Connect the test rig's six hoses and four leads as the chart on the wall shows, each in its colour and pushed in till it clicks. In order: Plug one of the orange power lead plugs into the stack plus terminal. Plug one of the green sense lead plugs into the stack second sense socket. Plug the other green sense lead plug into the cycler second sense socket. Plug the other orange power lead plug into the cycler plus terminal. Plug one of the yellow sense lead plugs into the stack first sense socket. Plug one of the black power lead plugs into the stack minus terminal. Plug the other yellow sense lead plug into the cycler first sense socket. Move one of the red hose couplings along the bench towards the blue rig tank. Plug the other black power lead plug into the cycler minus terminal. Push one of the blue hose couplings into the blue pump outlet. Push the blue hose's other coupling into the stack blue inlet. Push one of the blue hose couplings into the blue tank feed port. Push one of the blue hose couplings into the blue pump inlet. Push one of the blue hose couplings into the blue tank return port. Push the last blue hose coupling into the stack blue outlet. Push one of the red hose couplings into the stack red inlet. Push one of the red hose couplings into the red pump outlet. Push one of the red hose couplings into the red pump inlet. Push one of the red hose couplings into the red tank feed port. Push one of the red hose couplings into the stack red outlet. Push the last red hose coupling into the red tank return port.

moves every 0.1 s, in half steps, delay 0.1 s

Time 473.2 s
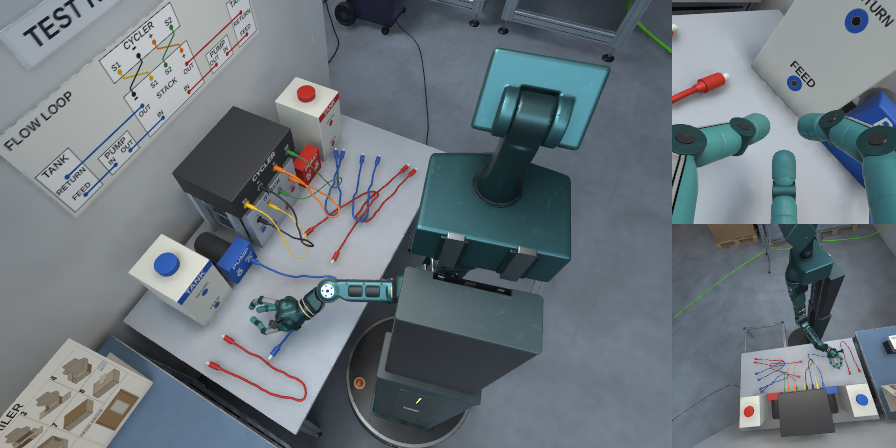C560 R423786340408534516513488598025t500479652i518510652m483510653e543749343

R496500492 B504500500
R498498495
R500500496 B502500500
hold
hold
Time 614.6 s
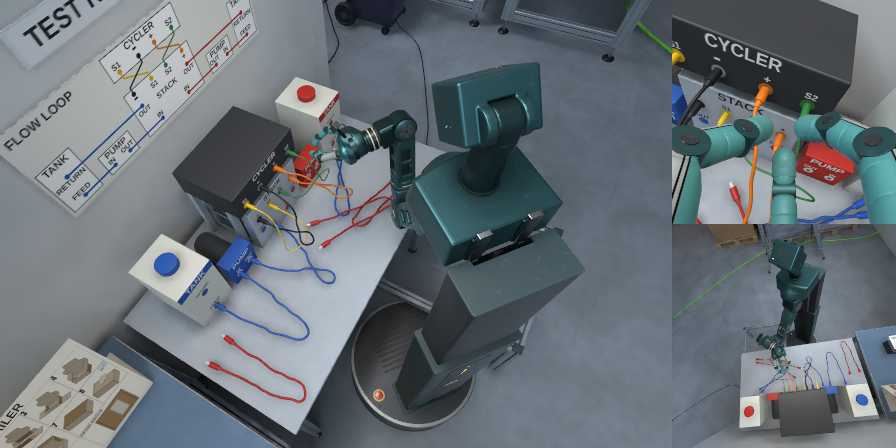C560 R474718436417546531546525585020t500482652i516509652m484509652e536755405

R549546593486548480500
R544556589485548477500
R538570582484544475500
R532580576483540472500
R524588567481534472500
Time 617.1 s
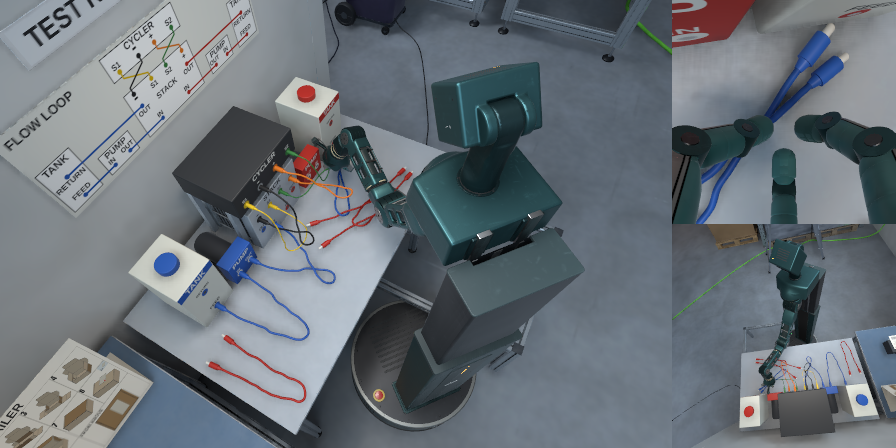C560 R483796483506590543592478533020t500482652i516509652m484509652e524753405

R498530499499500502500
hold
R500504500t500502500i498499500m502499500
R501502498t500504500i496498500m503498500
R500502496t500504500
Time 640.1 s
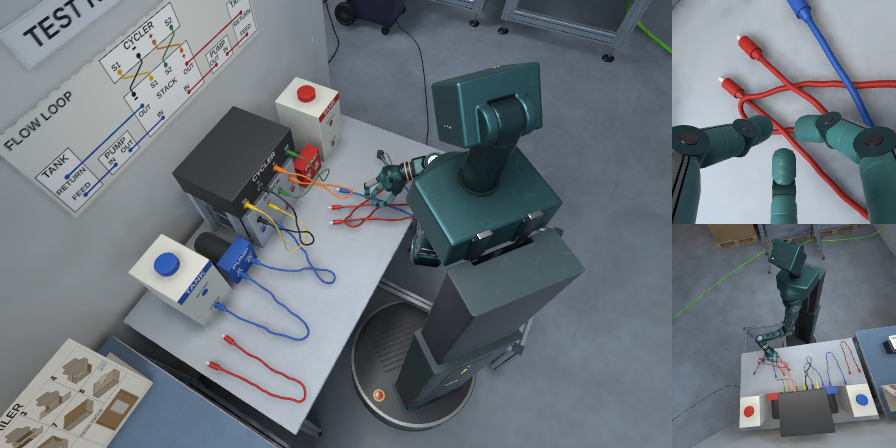C560 R511785438444583497583556504020t500482652i516509652m484509652e548767378

R466526506500494500500
R453536510500494500500
R448540513501494498500
R458542510501496498500
R469542508500496500500
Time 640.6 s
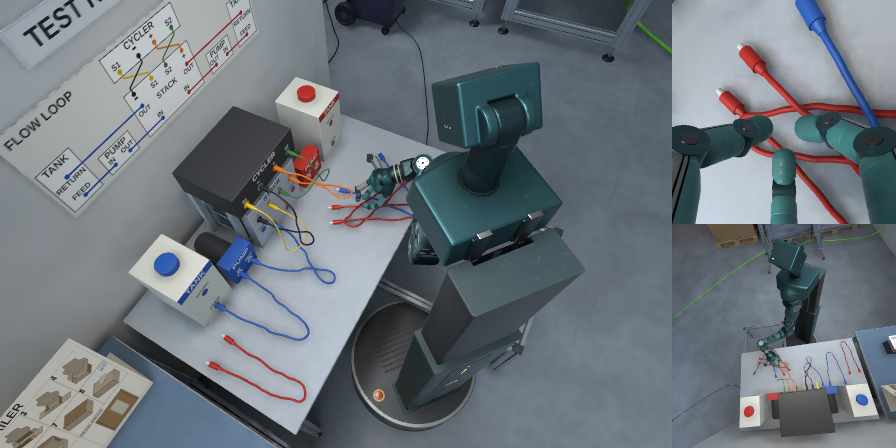C560 R502793440444583495583556507020t500482652i516509652m484509652e546766380

R483540504
R493534502
R500520500
R503508499t500502500i498499500m501499500
R503502499t500504500i496498500m503498500
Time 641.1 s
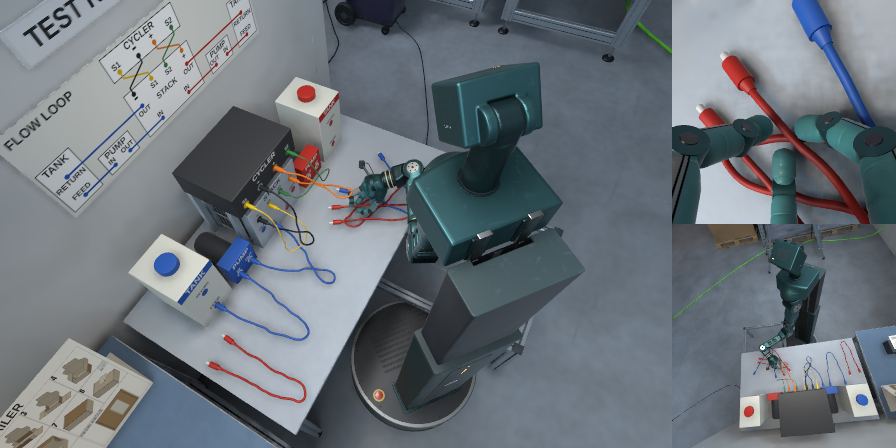C560 R498802441445583494582556509020t500482652i516509652m484509652e545766380

R504502500t500504500
R504502501t500504500i496498500m504498500
R504502501t500504500i496498500m504498500
R502502501t500504500i496498500m504498500
Rt500504500i495497500m504498500
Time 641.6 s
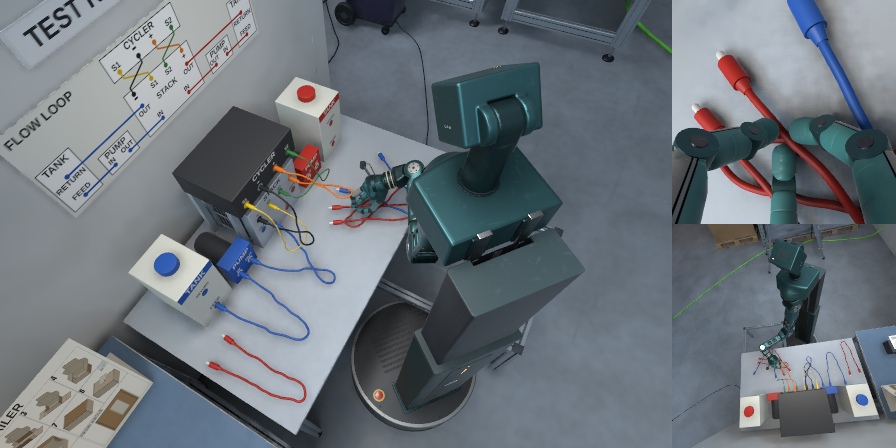C560 R499802441445583494583556509010t500487652i512507653m488507652e545766380

Rt500504501i495497500m505497500
Rt500504500i494496499m506497499
Rt500505500i497498498m507496499
Rt500506500m504498498
Rt500506500
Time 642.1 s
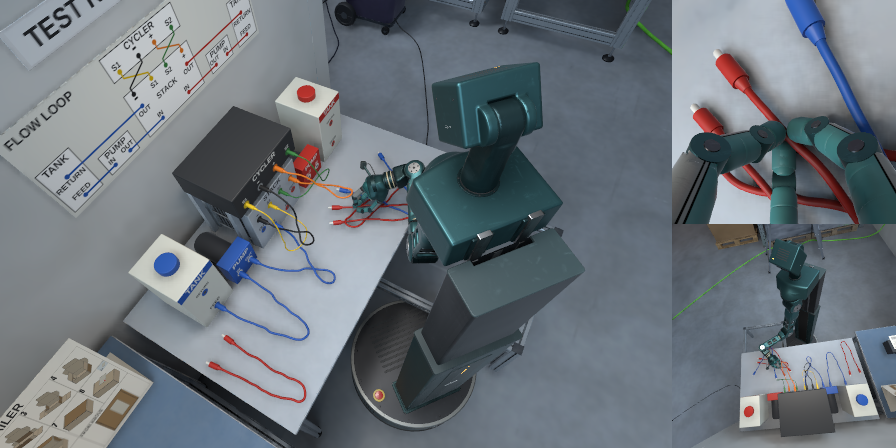C560 R499802441445583494583556509005t500492653i510506655m489506655e545766380

Rt500503498i494497497m506496497
Rt500506496i489494495m511493495
Rt500509494i485491492m516491492
Rt500512494i484491491m517490491
Rt500511494
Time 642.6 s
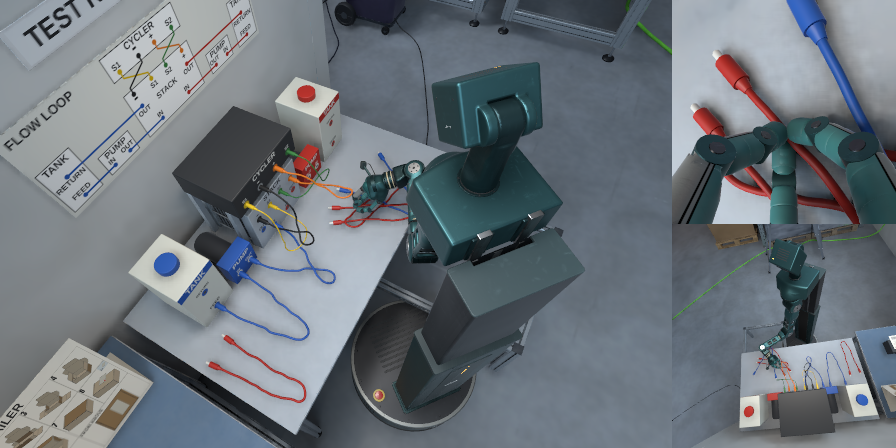C560 R499802441445583494583556509002t500494653i510506654m491505654e545766380

hold
hold
R502484501
R502466501
R501456503
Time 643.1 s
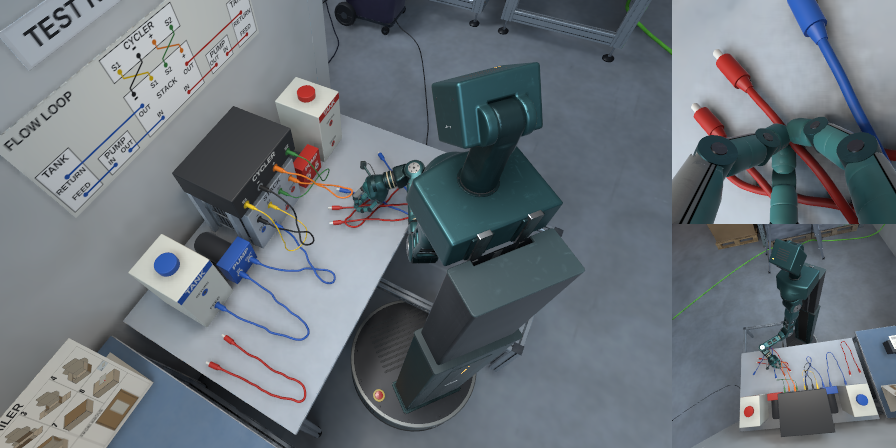C560 R499801441445583494583556509000t500496652i509505654m491505654e546766380

R501456503
R502456501
R503458503500502500500
R508468512500516500500
R516480525500530500500
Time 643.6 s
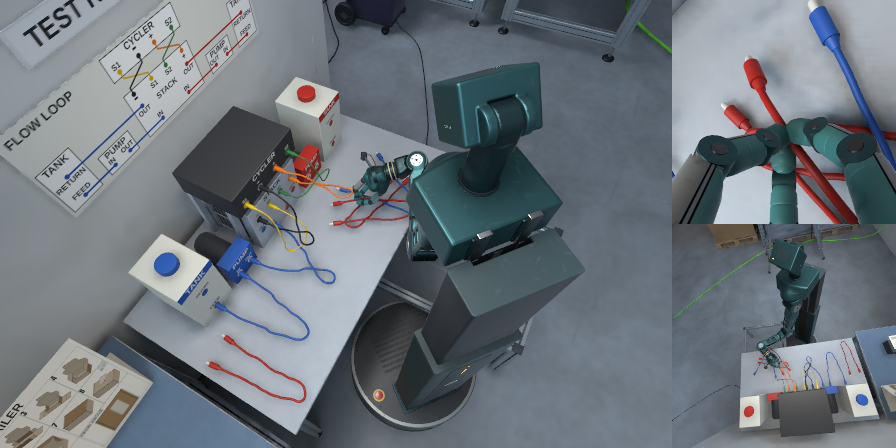C560 R500790442445583494583556508000t500496652i509505654m491505654e546766382

R528490540500540500500
R537496556500542500500
R540500564500544500500
R540500566500542500500
R540500566500544500500
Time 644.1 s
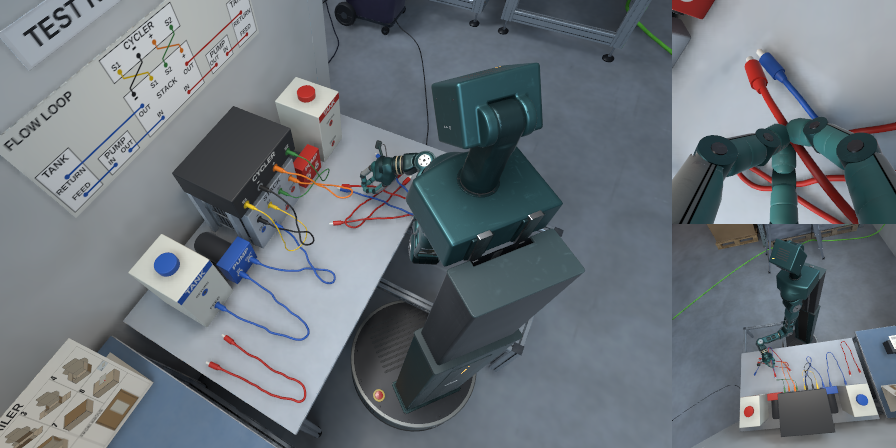C560 R507787454446583512581556480000t500496652i509505654m491505654e547766380

R538502563503542499500
R534510553503536499500
R524518539501526498500
R513526522500514500500
R504532508
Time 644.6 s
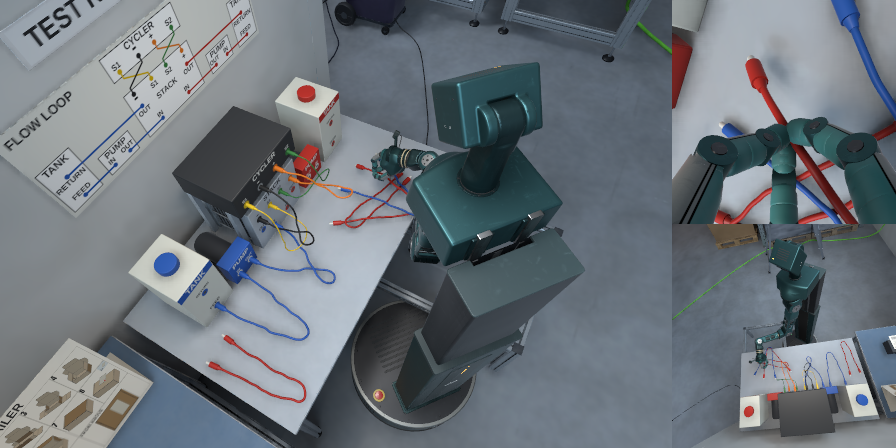C560 R516789469453583529570555455000t500496652i509505654m492505654e548766381

R500536500
R499536497
R501534498
R500534500
R500534500
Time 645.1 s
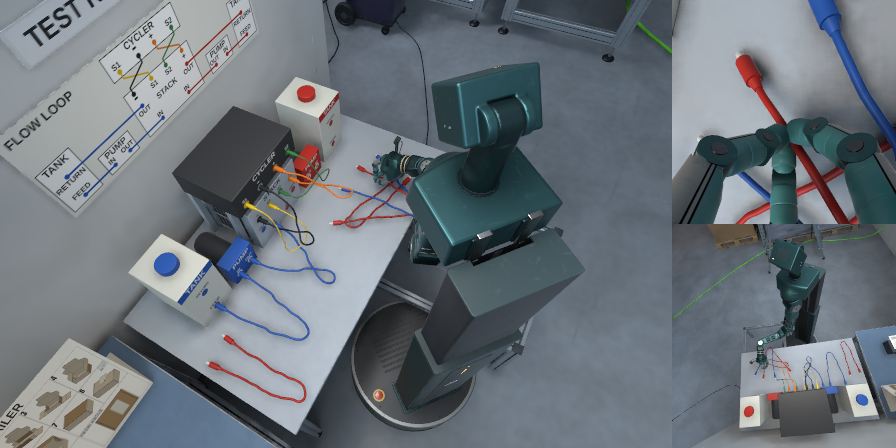C560 R517798470453583531569556454000t500497652i509505654m492505654e548767379

R500530500t500508495
R497516501t500503497i490494493m510494493
R495502502t500492500i500500497m500500497
R493500502t500485500i507504498m493504498
Rt500484502i507504499m492505499
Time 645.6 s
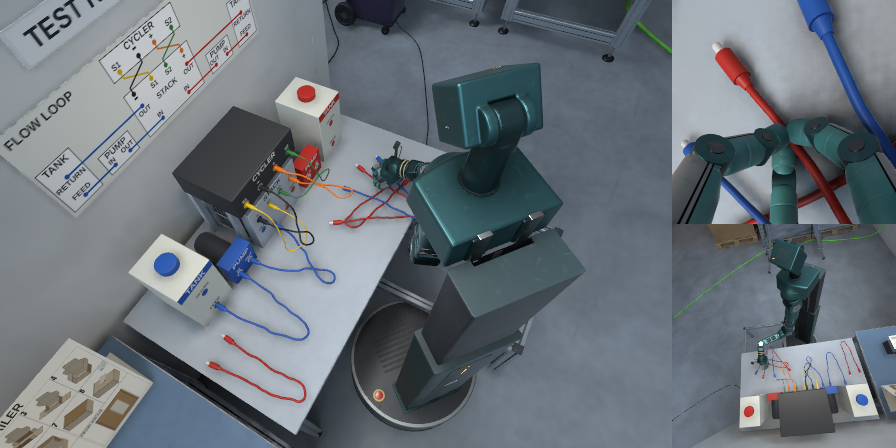C560 R517803470453583531569556454001t500496651i510506653m491505654e548767379

R499500502t500489501i507504499m492504499
Rt500497501i505503501m495503501
hold
R500498500t500501500
R500484500m498501501
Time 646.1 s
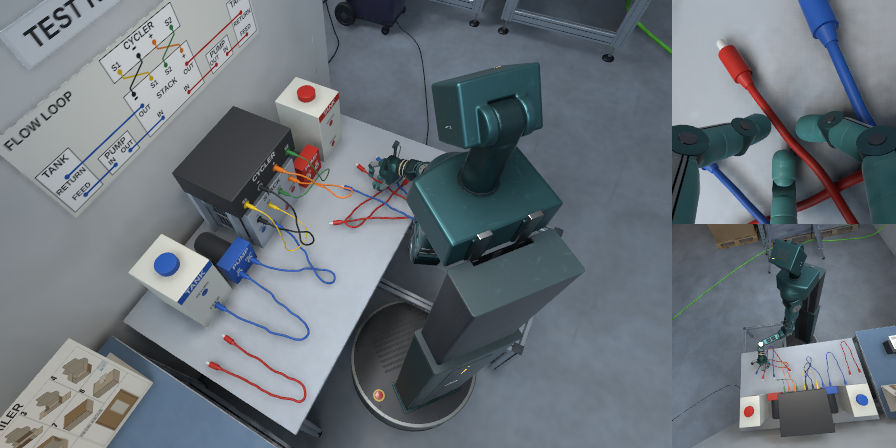C560 R516803471453583531569556454022t500480653i517510652m483510652e548767379

R500466500
R500458500i499500500m501500500
R500462500
R500476500
hold
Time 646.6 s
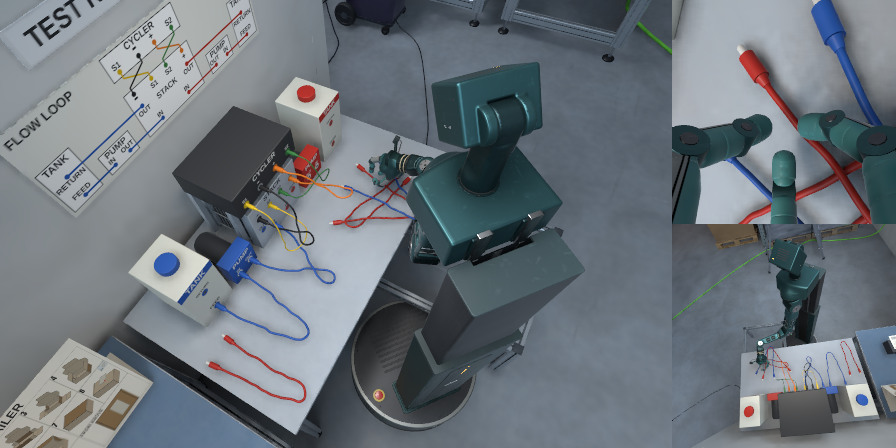C560 R516796471453583531569556454023t500481653i518510652m483510653e548766380

hold
hold
hold
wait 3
R499484502
R500468500t500497500i502501500m498501500
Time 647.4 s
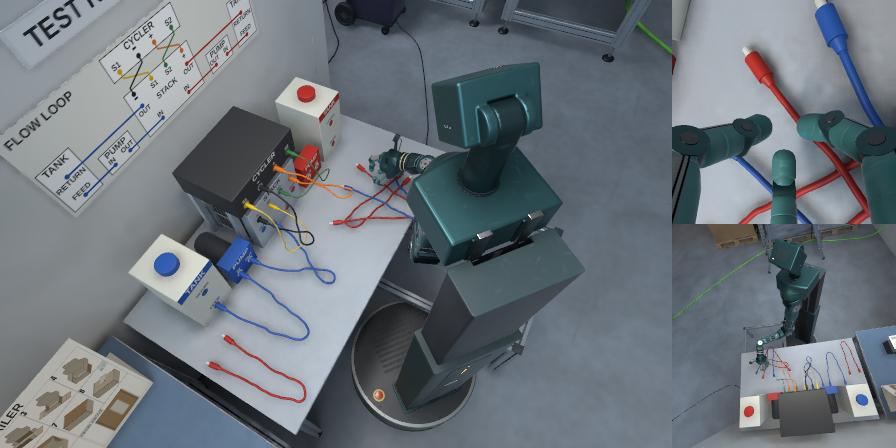C560 R516795471453583531569556454023t500481653i517510652m483510653e548766380

R500456500t500496500m497502500
R498452499i502501500
R500456500
R500468500
R500484500
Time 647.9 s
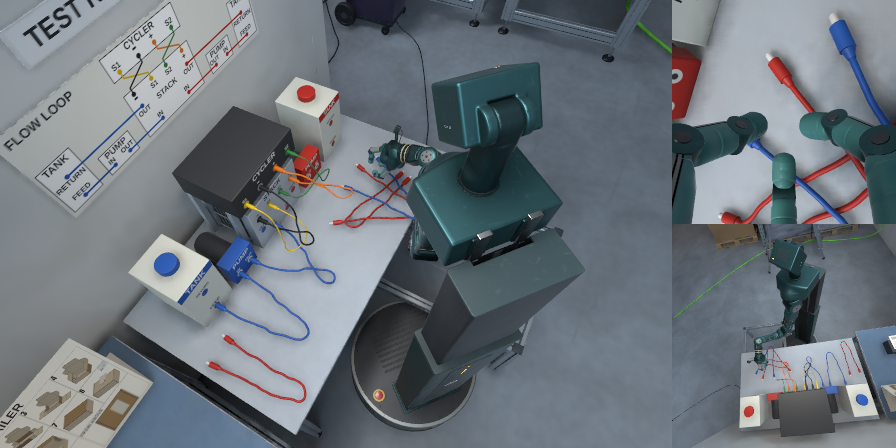C560 R516783471454583531569556454029t500477653i519511652m480511653e548766382

hold
hold
R500498500
R500490500e500490500
R500478500e500478500
R500470500e499470497
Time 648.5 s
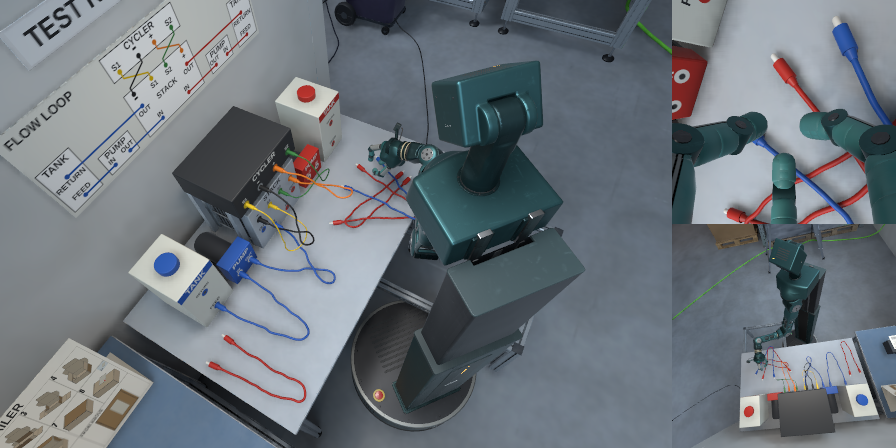C560 R516781471453583531569556454029t500477653i519511652m480512653e548765383

R500476500e499474497
hold
hold
hold
hold
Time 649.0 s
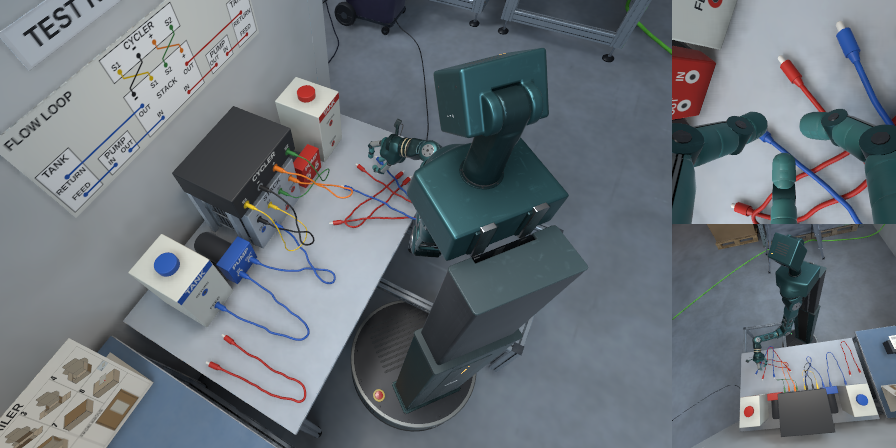C560 R516777471453583531569556454029t500477653i519511652m480512653e548760383

R505502510498488493500
R507506522499474485500
R511510534499460478500
R513512539499452474500
R514510543500448472500
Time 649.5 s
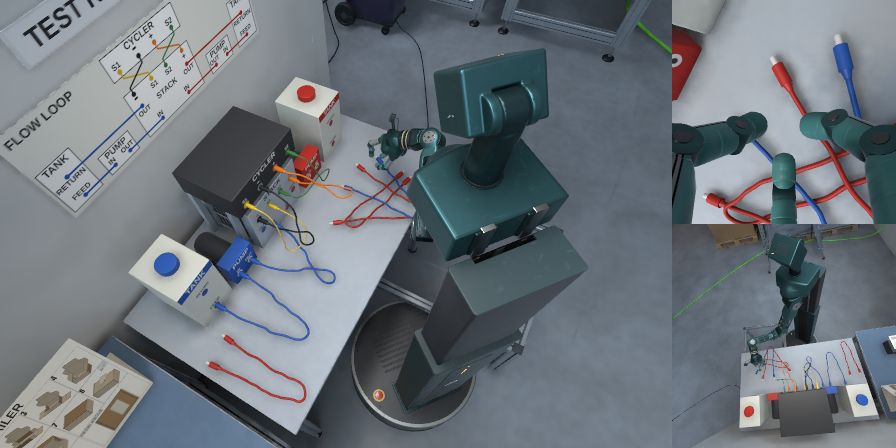C560 R518779475458588521583547470029t500477653i519511652m480512653e549757393

R513512541502446471500
R511512538506446472500
R509512538508446473500
R511512538510446474500
R511512538512446474500
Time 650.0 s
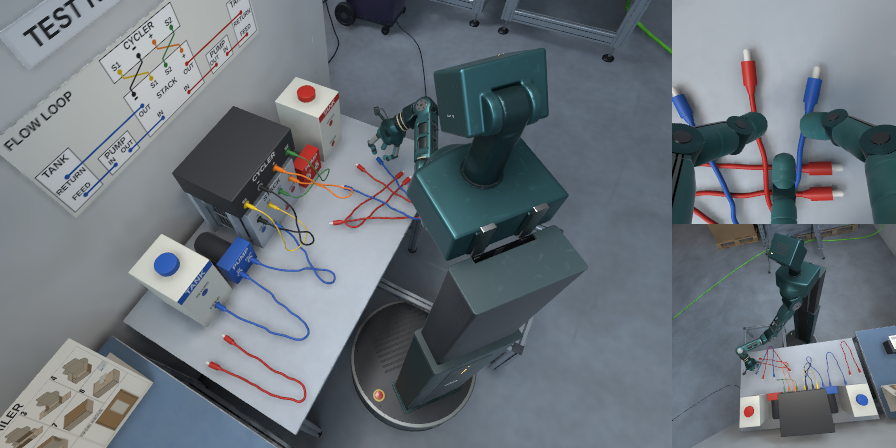C560 R521782486475596508596524517029t500477653i519511652m480512653e549742417

R510514536515446476500
R511514534517446477500
R512514532519448477500
R510512529518450481500
R508510524514460484500
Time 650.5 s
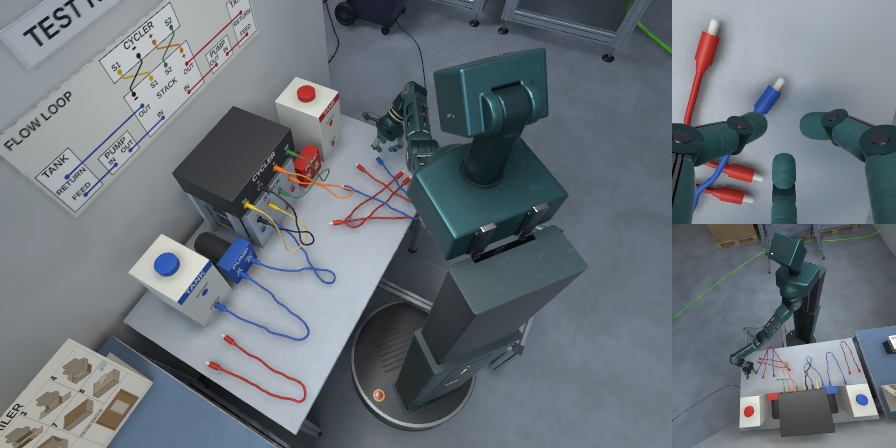C560 R525786495490598514578499562029t500477653i519511652m480512653e545725431

R506506519512470490500
R503504510507484494500
hold
R500500500500500500500
hold
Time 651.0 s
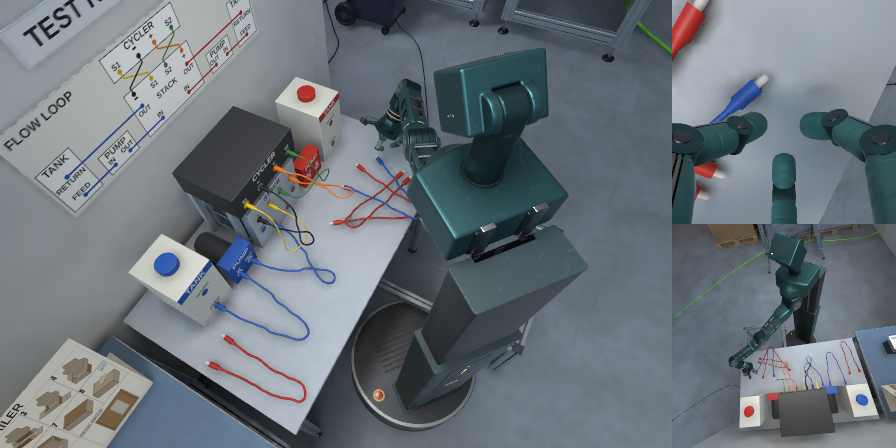C560 R526788498493598519565490575029t500477653i519511652m480512653e543718435

hold
R492514493502498501500
R485530484504498501500
R479542475506496502500
R479544475506496502500
R484544479504496501500
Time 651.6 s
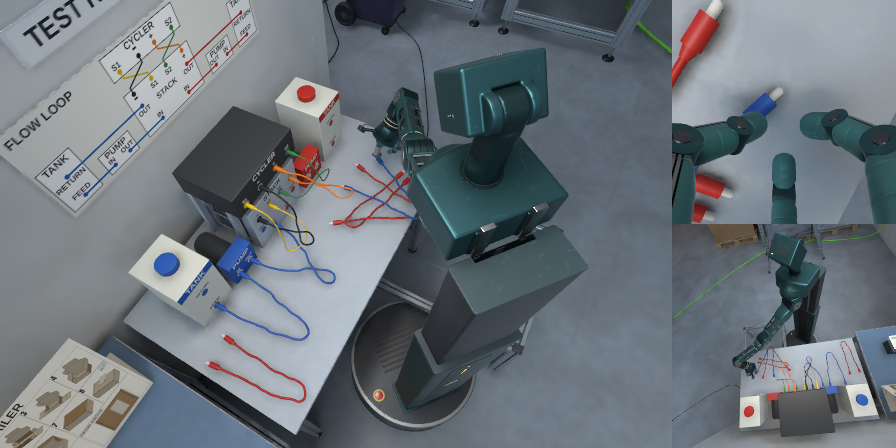C560 R523794495492597522564488576029t500477653i519511652m480512653e542725431

R490542488504498501500
R496538494
R498532499
R499516502
R501506498t500503500m503498500
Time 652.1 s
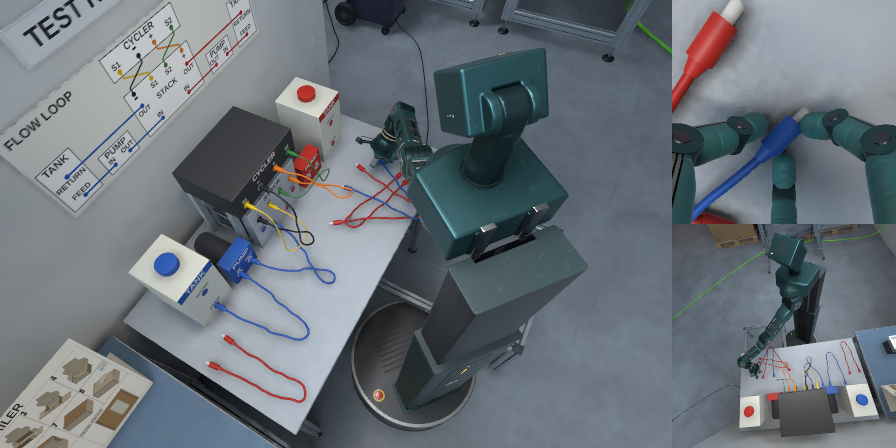C560 R521803493491597524563487577029t500477652i520511652m480512652e541728429

R501506496500500500500t500505500m504497500
R501506496502500501500
R501506496504500501500t500505500m504497500
R502506494504500501500t500501500i498499500m501499500
Rt500503498i494496497m505497497
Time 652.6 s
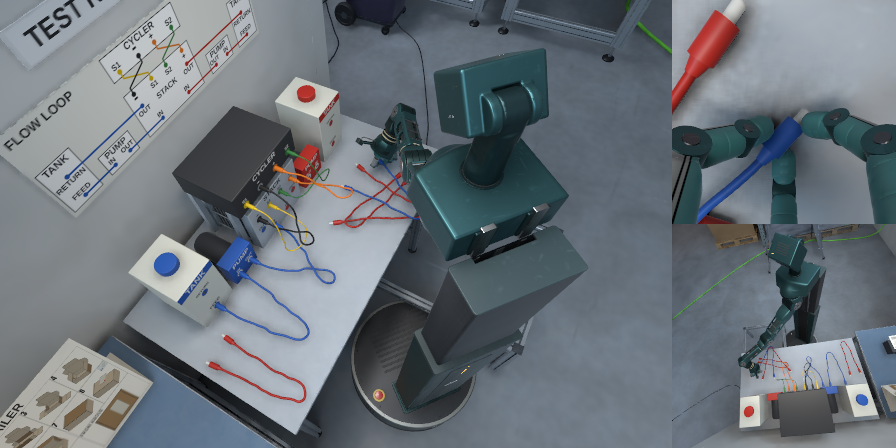C560 R521803492490596526563486576023t500483652i520512653m484509653e542731427

Rt500505497i490494495m508496495
R503506499i491495496m507496496
R503506499502500501500
R503506497513500505500
R504506495526500510500
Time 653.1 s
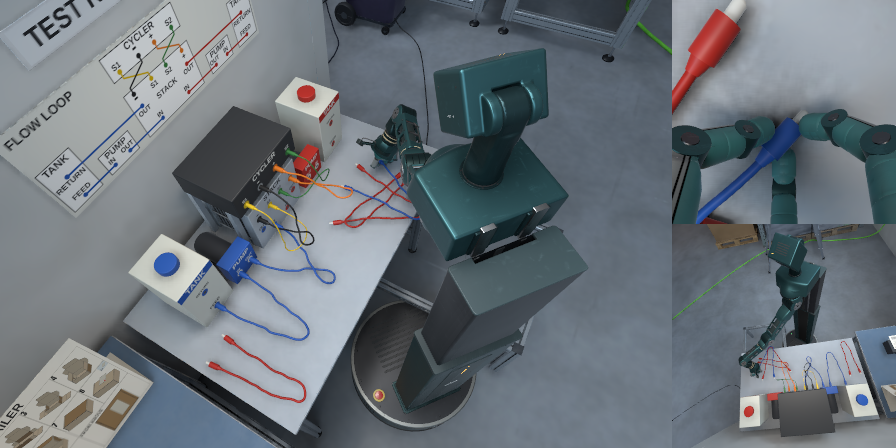C560 R521804492488595529563485576020t500483651i519511652m486508651e542733425

R505506493539500515500
R503506491549500518500
R503508491554500520500
R503508491552500519500
R505506493544502514500i498498499
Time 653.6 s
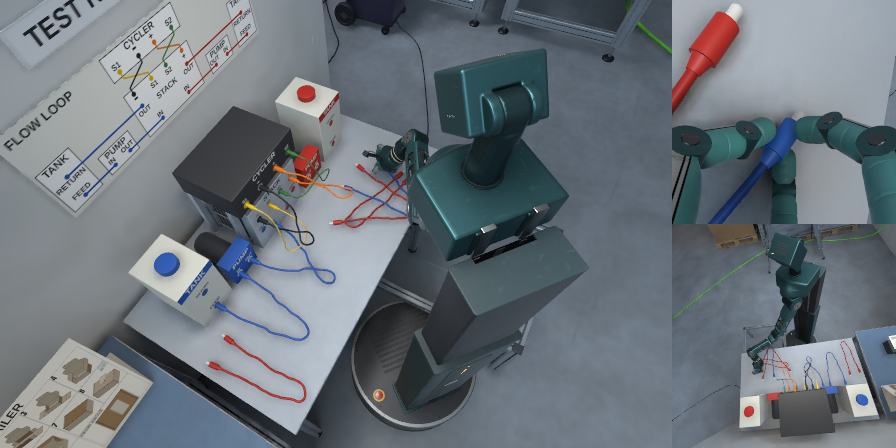C560 R521803491475574562567467567016t500484651i514508650m486508651e546751404

R504504495533502510500
R501504496519500507500
Ri497498499
hold
Rt500501500i500500501m503498499
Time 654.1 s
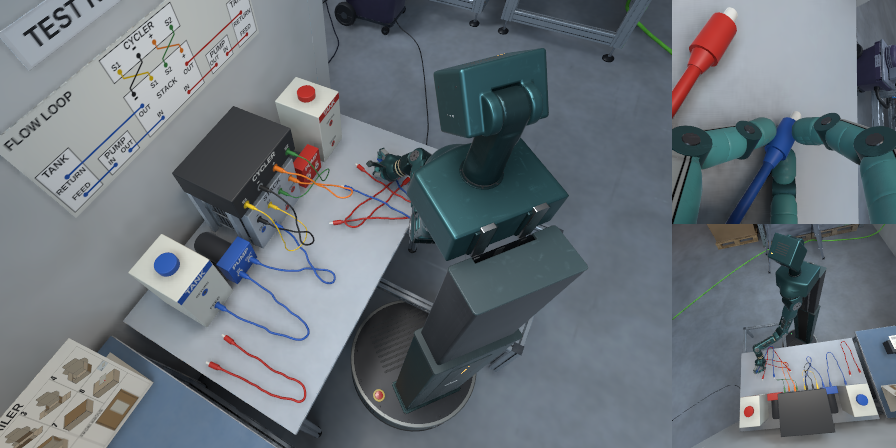C560 R522803491470558576570459559015t500484651i513508650m486508651e547757392

Ri501500500m503498499
Rt500502500m504497499
Rt500503499i498499499m505497498
Rm505496498
Ri497498499m506496497
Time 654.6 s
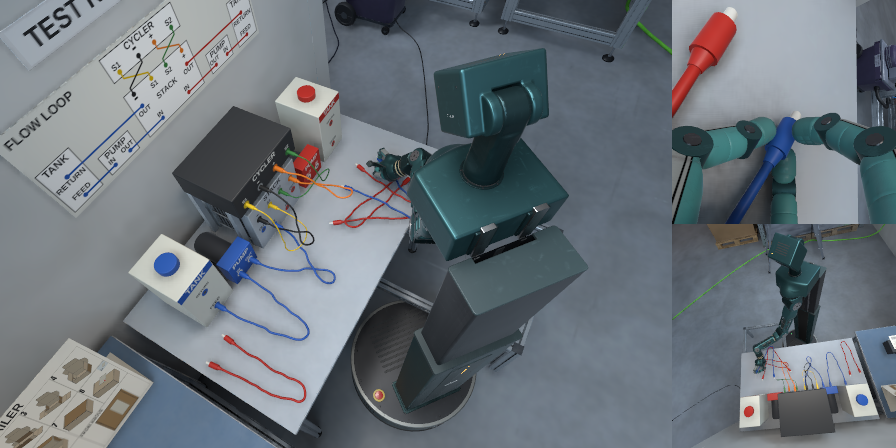C560 R522803491470558576570459559015t500484651i513508650m486508652e547757392

R497494501499500502500t500506497i495497497m509494495
R491474501498498506500t500510495i491495494m513492492
R485448501496498511500t500507497i495497497m509494495
R477424498492496516500i497498499m508494496
R474412497491496518500t500506497m508494496
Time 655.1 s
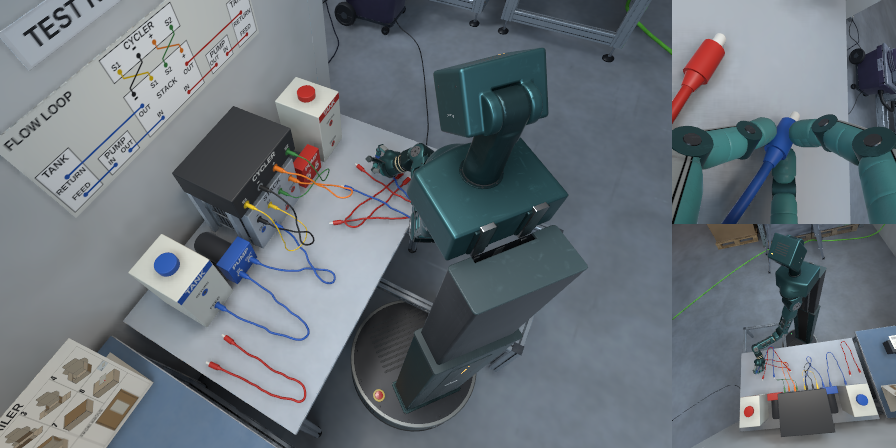C560 R519796490466559574571465561013t500484651i512507649m487508651e547757392

R471406498492494521500t500508497i496497498m510493495
R472406496492494521500t500509496i494496497m512492493
R474404495492494521500t500510495i492495496m513491492
R475406493491494518500m513491492
R475406487491494518500m513491492
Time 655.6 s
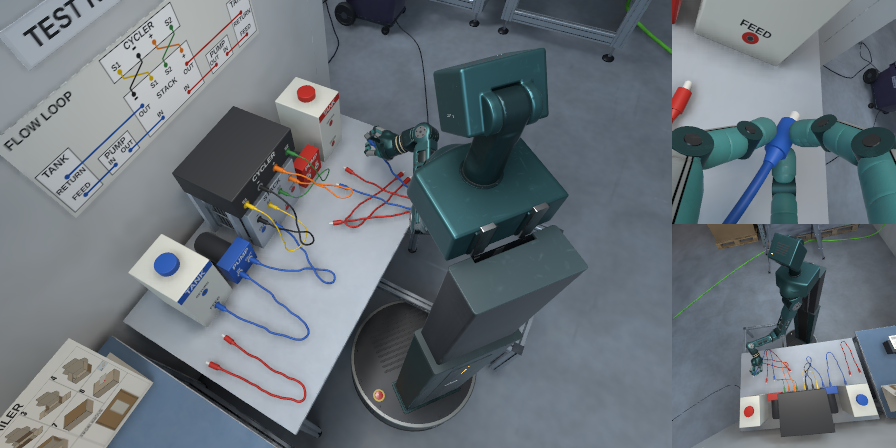C560 R512771489453557567573482566013t500485651i511507649m487508651e548755398

R477406483492494516500m513491492
R480406480494492515500m513491492
R481408476494492515500m513491492
R483408472493492512500m512491492
R483410470494492511500m512490492
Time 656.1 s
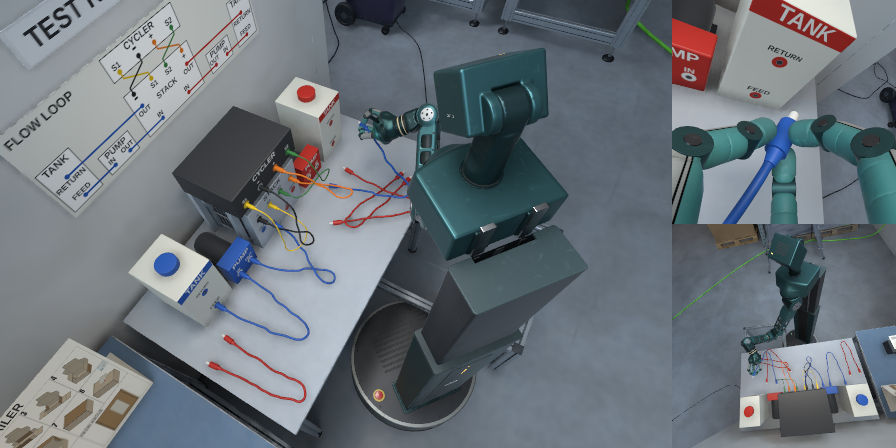C560 R506747483441554561570497571013t500485651i511506649m487508651e548751404

R484408468494492511500m512490492
R486408469494492511500m512490492
R487408467494492511500m512490492
R485410467494492511500m512490492
R485410467494492511500m512490492
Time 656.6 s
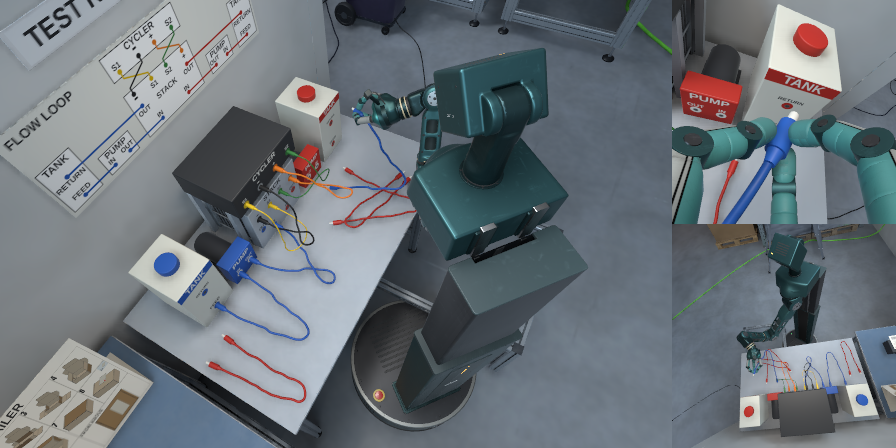C560 R502722474433551553565507575013t500485651i511506649m487508651e549745413

R484408468494492511500t500509496i495496497m510491494
R484410468494492511500t500507497i496497498m508492495
R485410467494490511500t500506497i498498498m507492495
R482412461492490510500m507492495
R480418456493490508500m507492495
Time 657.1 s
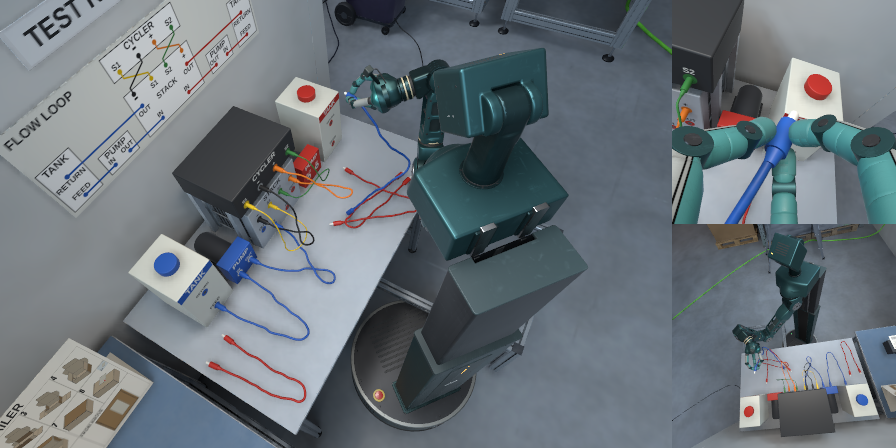C560 R498698465425548545559517579013t500484651i512507649m486508651e550734424

R473426447495486509500m507492495
R468436437495484507500i498498499m507492495
R463450428496482505500i498498499m507492495
R459462421497480503500i498498499m507492495
R456476418499478502500i498498499m507492495
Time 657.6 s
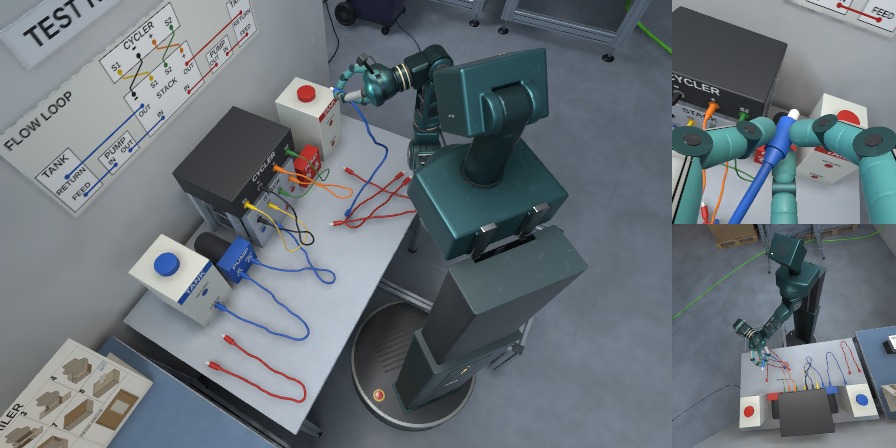C560 R490682449417546533547524585014t500484651i512507649m487508651e546724431

R457486416499478502500i498498499m507492495
R457490416499478502500i498498499m507492495
R457490416500476500500i498498499m507492495
R456490418500476500500i498498499m507492495
R461492426498480499500t500507496i498498499m507492495
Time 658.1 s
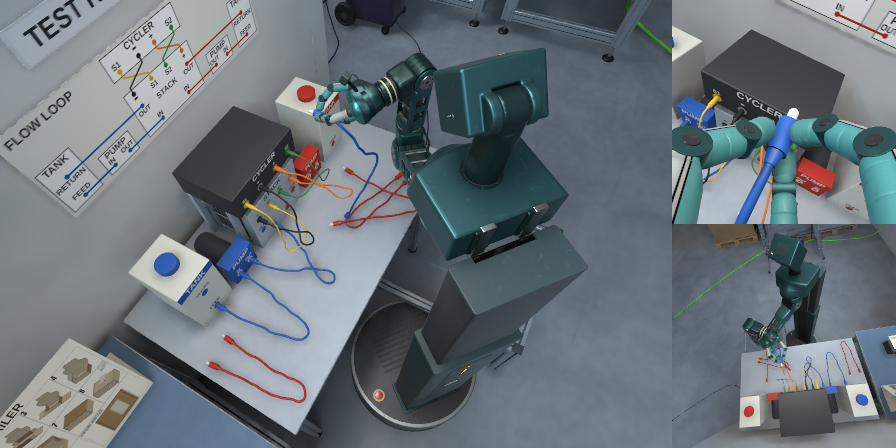C560 R478678426412545515529524593014t500484651i512507649m487508651e536722432

R470494442498486499500i498498499m506492495
R480494463500490500500i498498499m506492495
R492496482i498498499m507491495
Ri498498499m507491495
Ri498498499m507491496
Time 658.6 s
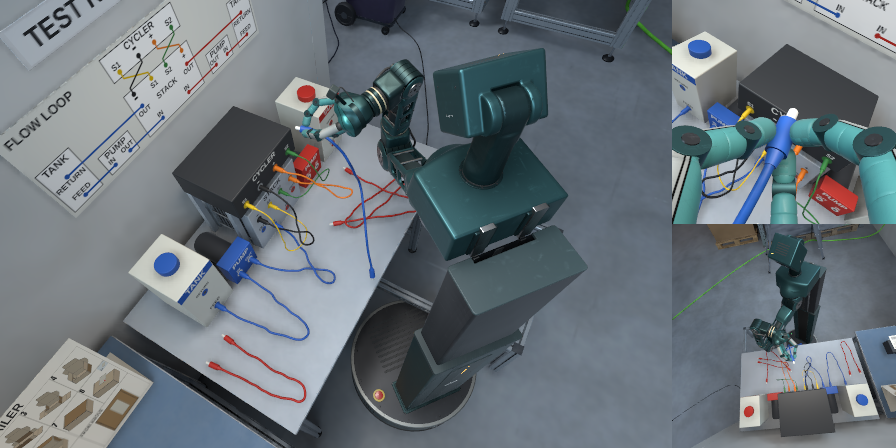C560 R472677415411545507520524595014t500484651i512507649m486508651e526720431

Ri498498499m507491496
Ri498498499m507491495
Ri498498499m507491495
Ri498498499m507491495
Ri498497499m507491495
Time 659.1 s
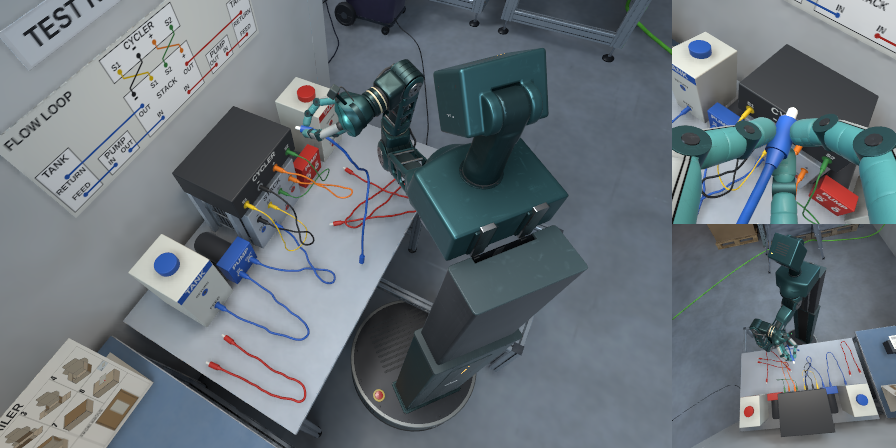C560 R472676415411545507520524595014t500484651i512507649m487508651e526721431

Ri498497499m507491495
Ri498497499m507491495
Ri498497499m507491495
Ri498497499m507491495
R500500500i498497499m507491495
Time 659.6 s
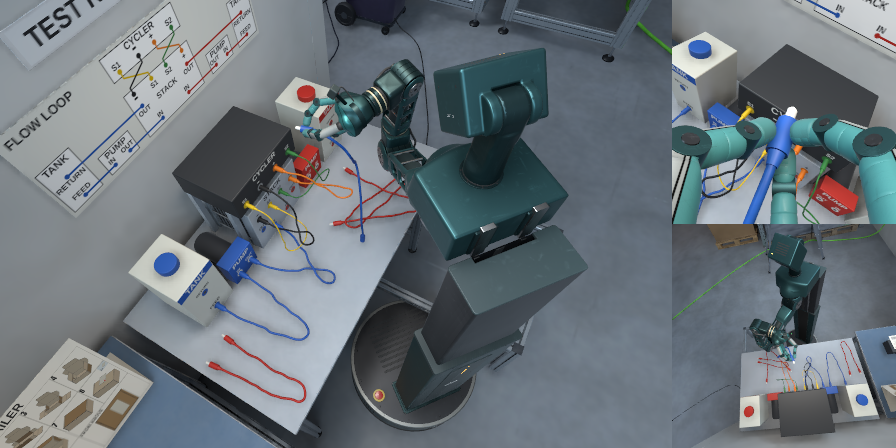C560 R472677415411545507520524595014t500484651i512507649m486508652e526721431

Ri498497499m507490495
Ri498497499m507490495
Ri498497499m507490495
Ri498497499m507490495
Ri498497499m507490495
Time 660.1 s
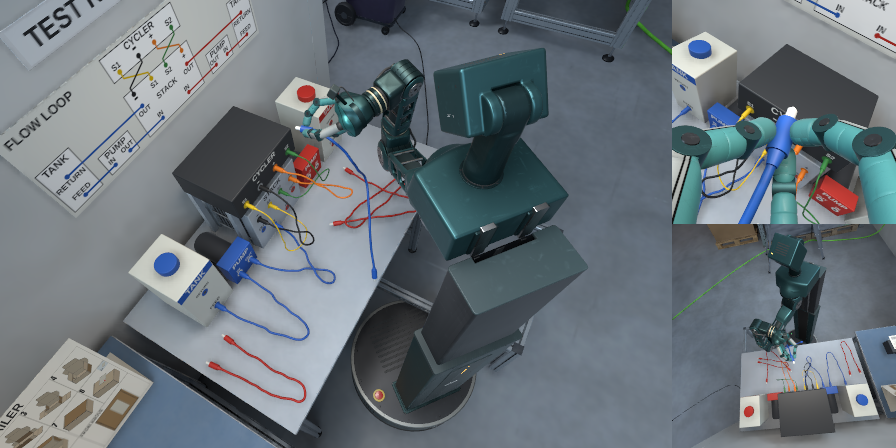C560 R472677415411545507520524595014t500484651i512507649m486508652e526721431

Ri499497499m507490495
Ri498497499m507490495
Rt499507498i498497499m507490495
Ri498497499m507490495
Ri498497498m507490494
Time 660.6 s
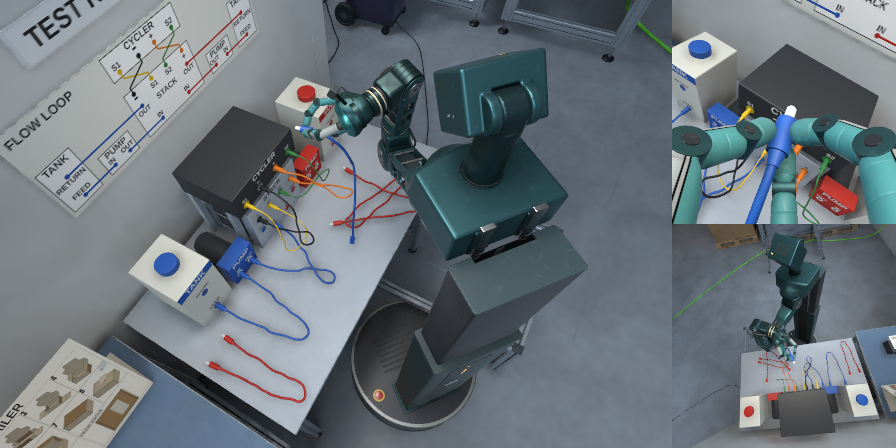C560 R472677415411545507520524595014t500484651i512507649m486508652e526721431

Ri498497498m507490494
Ri498497498m507490494
Ri498497499m507490495
Rt499507496i498497499m507490495
Ri498497499m507490495
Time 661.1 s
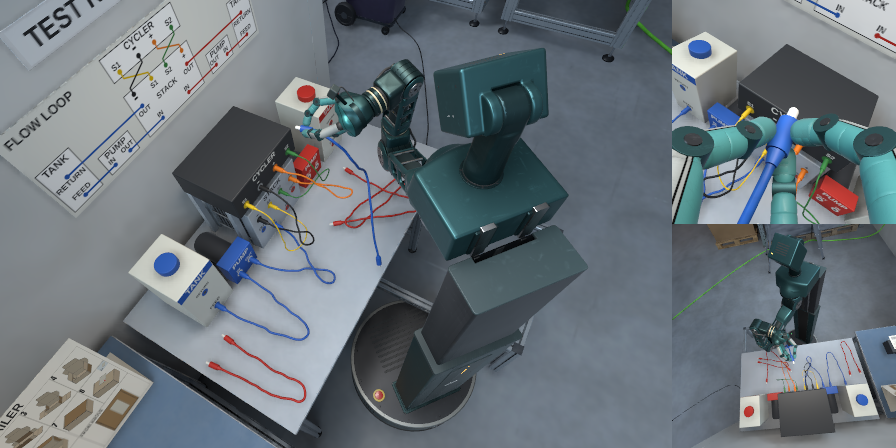C560 R472677415411545507520524595014t500484652i513507649m487508651e526721431

Ri498497499m507490495
Rt499507497i498497499m507490495
Rt499507497i498497499m507490495
Rt499507497i498497499m507490495
Rt499507497i498497499m507490495
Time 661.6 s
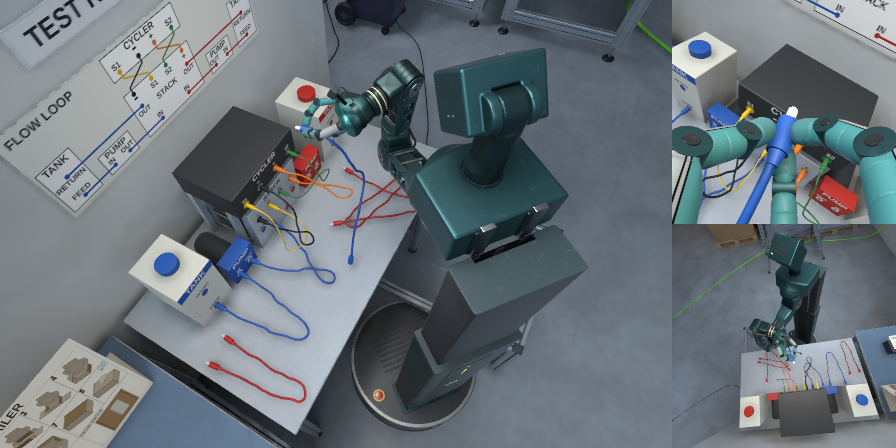C560 R472677415411545507520524595014t500484651i513507649m487508652e526721431

Rt499507497i498497499m507490495
Rt499507497i498496499m507490495
Rt499507497i498496499m507490495
Rt499507497i498496498m507490494
Rt499507497i498496498m507490494
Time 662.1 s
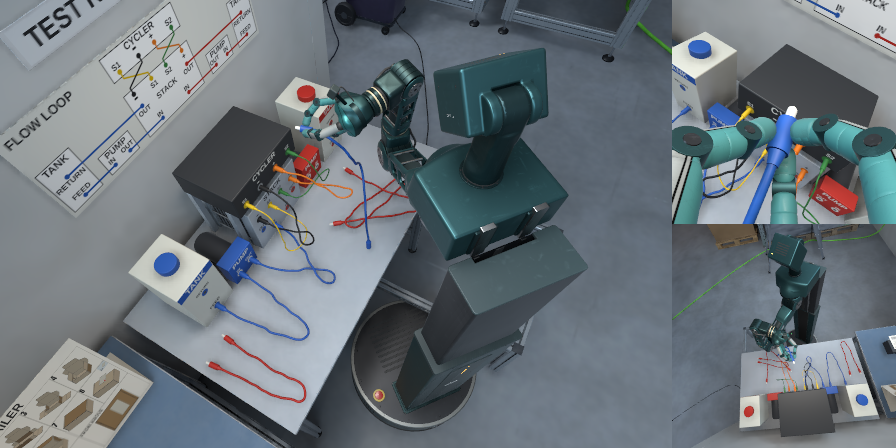C560 R472677415411545507520524595014t500484651i513507650m486508652e526721431

Rt499507497i498496498m507490494
Rt499507497i498496499m507490495
Rt499507497i498496499m507491495
Rt499507497i498496499m507491495
Rt499507497i498496498m507491495
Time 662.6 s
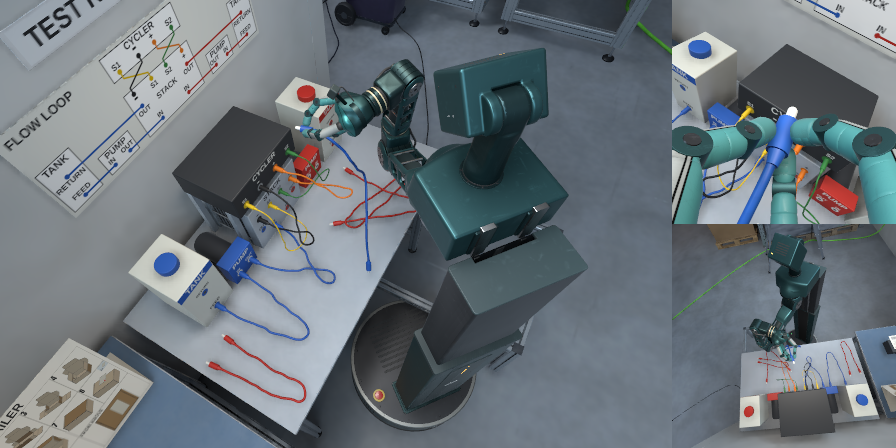C560 R472677415411545507520524595014t500484651i512507649m487508651e526721431

Rt499507497i498496498m507491495
Rt499507497i498496498m507491495
Rt499507497i498496499m507491495
Rt499507497i498496499m507491495
Ri498496498m507491495
